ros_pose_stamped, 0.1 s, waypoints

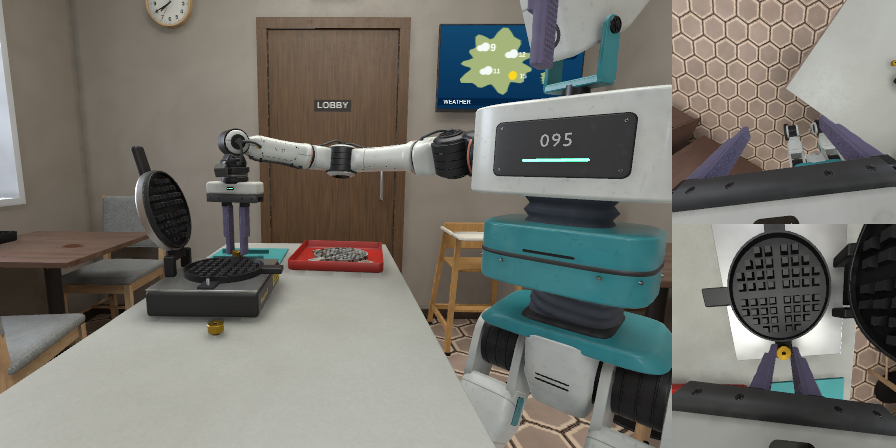R 406 -610 86, 0 0 -100, 56 -83 0, 26. L 475 157 387, 0 0 -100, 0 -100 0, 128. Base. Camera 829 217 290, -67 -73 -15, -74 67 1
right_pose: {position: {x: 0.4060, y: -0.6098, z: 0.0859}, orientation: {x: 0.955, y: 0.295, z: -0.001, w: 0.000}}
right_gripper: {position: 0.0259}
left_pose: {position: {x: 0.4752, y: 0.1567, z: 0.3868}, orientation: {x: -1.000, y: 0.000, z: -0.001, w: 0.000}}
left_gripper: {position: 0.1280}
base: {forward: 0.0000, left: 0.0000, turn_left: 0.000}

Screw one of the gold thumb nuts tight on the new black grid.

right_pose: {position: {x: 0.4058, y: -0.6098, z: 0.0860}, orientation: {x: 0.955, y: 0.296, z: -0.003, w: -0.002}}
right_gripper: {position: 0.0419}
left_pose: {position: {x: 0.4741, y: 0.1570, z: 0.3867}, orientation: {x: -1.000, y: 0.000, z: -0.001, w: 0.000}}
base: {forward: -0.0001, left: 0.0000, turn_left: 0.000}
